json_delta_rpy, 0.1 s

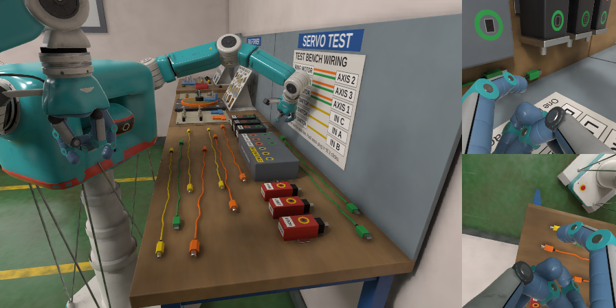R 377 -302 1088, 0 0 -100, 0 100 0, 0, tips 0 26 79, 32 0 123, 0 32 123, 14 0 93. L 506 522 969, -33 60 -73, -87 10 48, 0, tips 0 -25 80, 25 0 123, 0 -25 123, 15 0 95. Base. Camera 721 -563 1256, -35 85 -39, 93 38 0

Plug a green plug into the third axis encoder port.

{"left": {"position": {"x": 0.5, "y": 1.2, "z": -2.2}}}
